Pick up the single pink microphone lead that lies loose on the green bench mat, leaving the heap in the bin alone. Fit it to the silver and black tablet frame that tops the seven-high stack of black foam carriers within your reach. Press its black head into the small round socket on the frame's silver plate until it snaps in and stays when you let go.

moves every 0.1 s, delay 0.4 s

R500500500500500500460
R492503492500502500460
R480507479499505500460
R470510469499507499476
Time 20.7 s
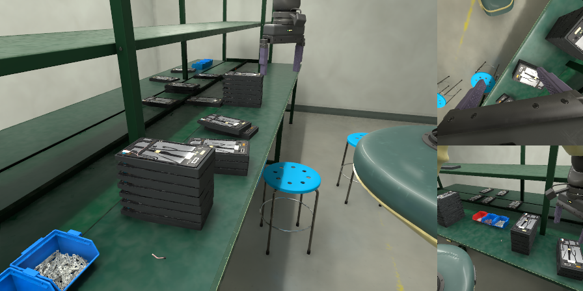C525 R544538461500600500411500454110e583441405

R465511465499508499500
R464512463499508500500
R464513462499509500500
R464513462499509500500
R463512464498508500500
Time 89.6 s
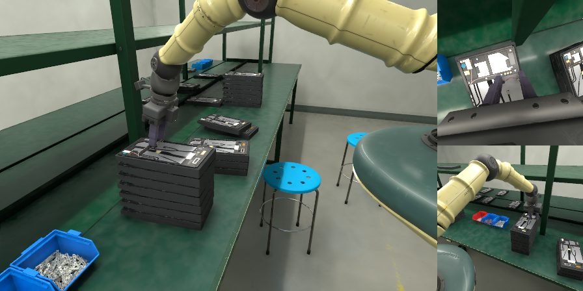C525 R454583438477596514534494594036e518488384

hold
hold
R500499499502499499500
R499499499503498499500
R500500500502499499500
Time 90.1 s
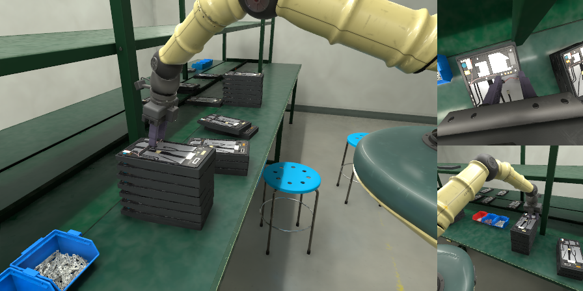C525 R453583438477596514534494594036e518488384

hold
R500501500
R500501499
hold
R500500500
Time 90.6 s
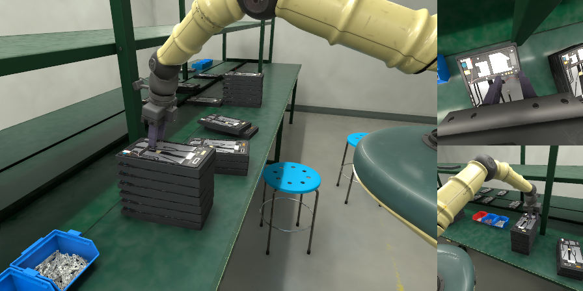C525 R453583438478596517533491594036e517488382

hold
hold
hold
hold
hold
R500500499
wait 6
R500501500
hold
hold
hold
R501501500
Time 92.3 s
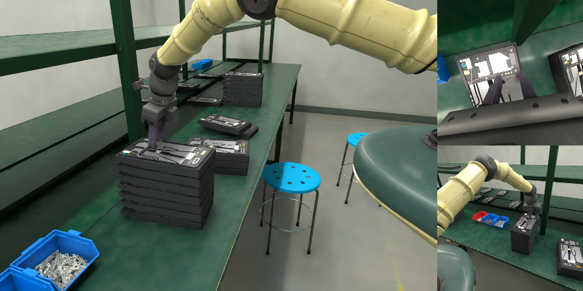C525 R453583438478596517533491594036e517488382

R500501499
R500501501
hold
hold
R501501501
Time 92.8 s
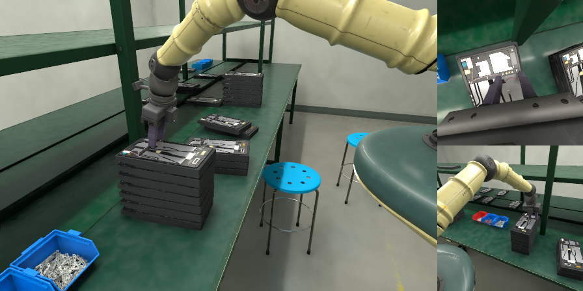C525 R453583437478596517532491594036e517488382

hold
R500501502
hold
R500501501501500500500
hold
hold
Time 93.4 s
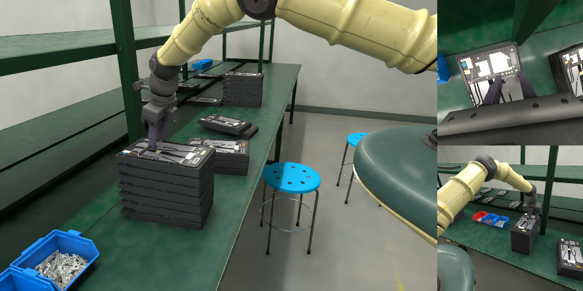C525 R453583437478596516533492594036e517489382

hold
R500501501
hold
hold
hold
hold
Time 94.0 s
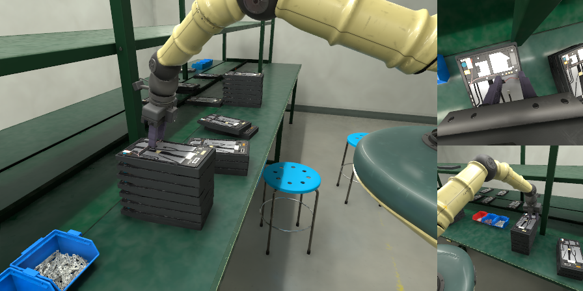C525 R453583438478596517533491594036e517488382

R501501501
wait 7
R500500501
R500499501
R501500502
R501501502
R499502500
hold
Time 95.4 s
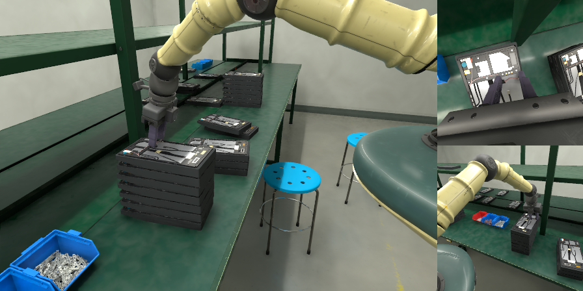C525 R453583438478596517533491594036e517488382

hold
hold
hold
hold
R500501500
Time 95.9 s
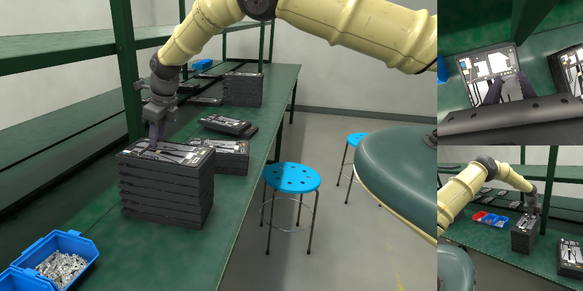C525 R453583439478596517533491594036e517489383

R500500500
hold
hold
R500501499
R500502499
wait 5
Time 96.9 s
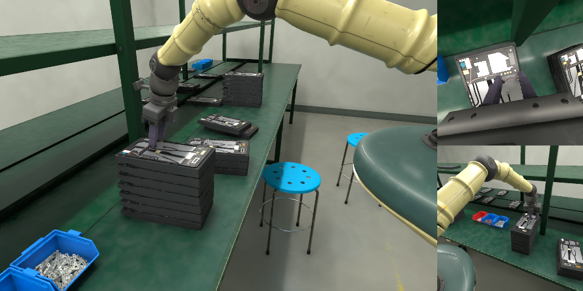C525 R453583438478596517533491594036e517488382

R500500500
R500499499
R499499499
hold
R499501500
R500503500
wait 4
R501502500
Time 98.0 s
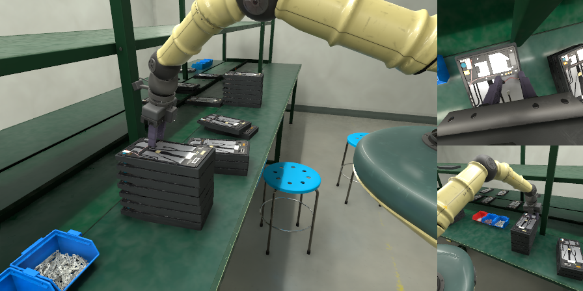C525 R453583438478596517533491594036e517489382

R500502499
hold
R500502501
hold
R501502501500500500505
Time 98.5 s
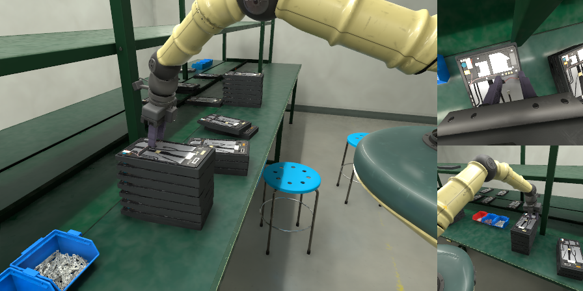C525 R453583438478596517532491594036e517489382

hold
R500502500
hold
R500502499
hold
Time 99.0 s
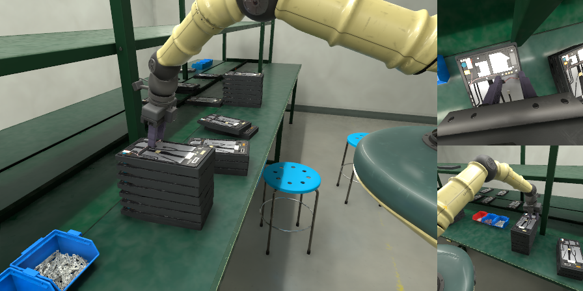C525 R453583438478596517533491594041e517489382

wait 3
R500499500
R500497500
R500494500
R500492500
R501494500
hold
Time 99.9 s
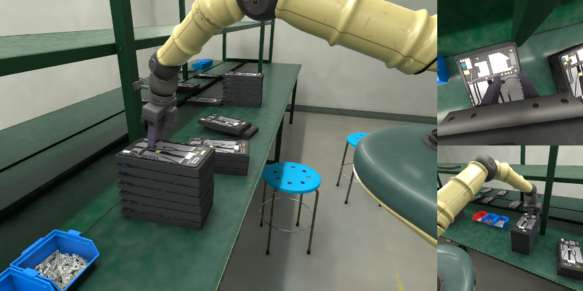C525 R453583438478596517533491594041e517489382

R500500500
hold
hold
hold
R500500500
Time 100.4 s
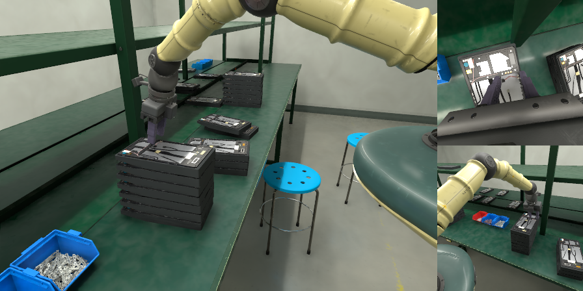C525 R453581438478596517533491594041e518487382

R499500500
R498500497499500504468
R497501492498499511500
R496501490497499516500
R496501490496500517500
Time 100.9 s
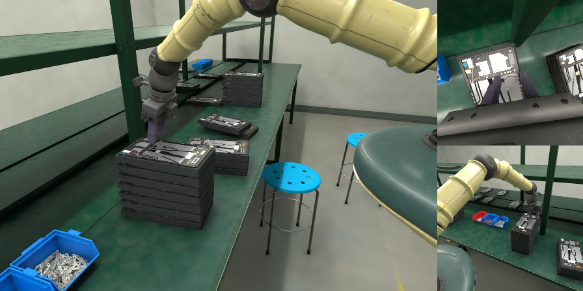C525 R453581438478596517533491594041e518487382

R497501492497501513500
R499500496
hold
hold
hold
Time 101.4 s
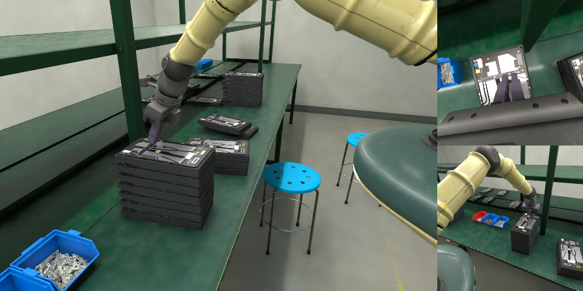C525 R451582434457589512533503594008e525478391

hold
hold
hold
R501499500
hold
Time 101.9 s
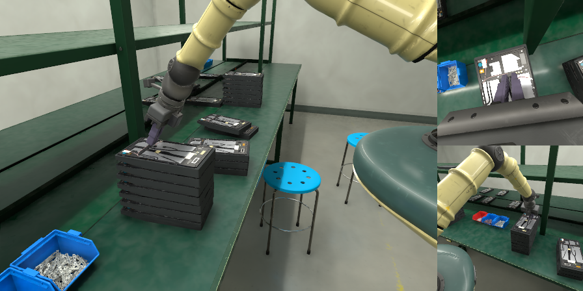C525 R451582433454588512533505594008e526478392

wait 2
R500502500
R501503500
R501504500
R500503500500500501500
R500503500
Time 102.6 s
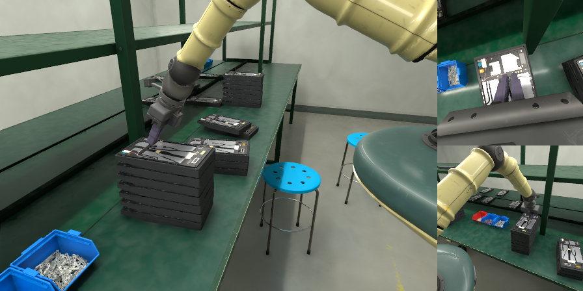C525 R451582433454588512533505594008e526478392

R501503500
R500503500
R500504500
hold
hold
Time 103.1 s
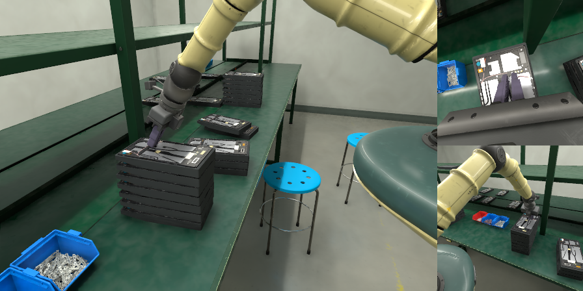C525 R451583433454588512533505594008e526479393

R500500499
R500497500
R500494500
R500492499
R500494499
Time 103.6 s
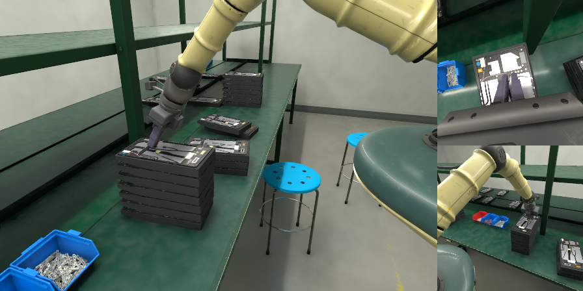C525 R451583433454588512533505594008e526479393

R501498502
hold
hold
R505487500501500499540
R510475499502500499540
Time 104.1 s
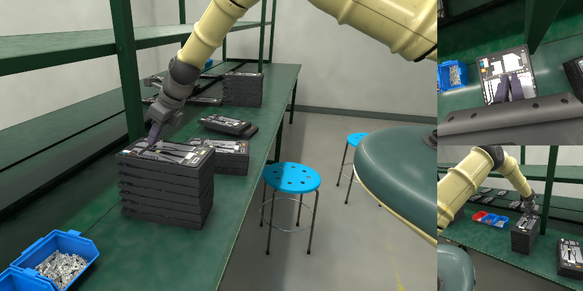C525 R451581433454588512533505594008e526477392

R514466497502500499540
R516463495502499499539
R515464496502499499500
R513470498502500499500
R507483498
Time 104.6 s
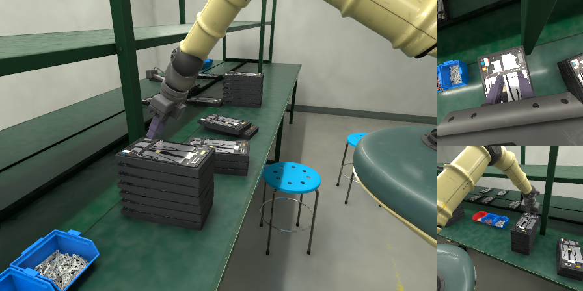C525 R454574433454588513533503594042e528473390

hold
R500500500
hold
R500499500
hold
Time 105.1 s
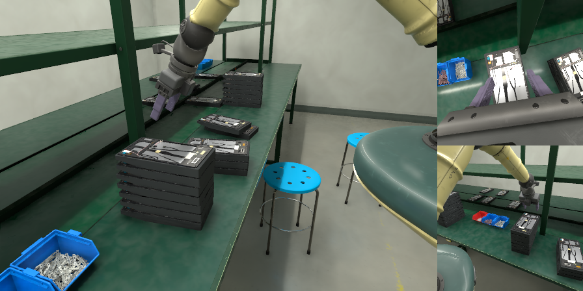C525 R460560432455588516533500594070e535460383

hold
hold
hold
hold
hold
